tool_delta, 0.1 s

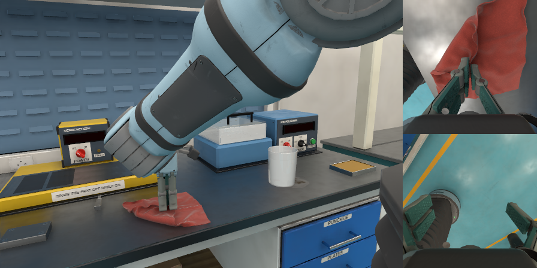R 833 159 411, 0 100 0, 93 0 -37, 120. L -98 307 606, -1 100 3, -21 -3 98, 2. Camera 339, -1 21 98, 100 4 0

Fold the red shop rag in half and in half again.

R500500500 L492498481501500516498
